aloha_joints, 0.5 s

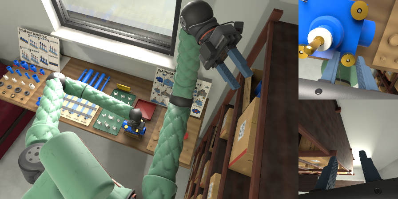R joints 86 -10 -2 106 40 90 73, 423 -305 1091, -63 -76 -13, 4 -19 98, 40. L joints 73 40 -107 118 -116 73 -92, 581 98 114, 0 0 -100, 7 -100 0, 31. Torso joints 844. Base. Camera 46 -250 1482, 49 23 -84, 44 -90 1
[1.283, 0.697, -1.863, 2.060, -2.019, 1.271, -1.608, 0.28, 1.504, -0.169, -0.035, 1.846, 0.697, 1.563, 1.270, 0.37, 0.844, 0.000, 0.000, 0.000]

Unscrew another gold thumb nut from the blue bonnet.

[1.393, 0.666, -1.994, 2.059, -1.979, 1.179, -2.533, 0.13, 1.505, -0.169, -0.035, 1.845, 0.696, 1.563, 1.270, 0.37, 0.844, 0.000, 0.000, 0.001]
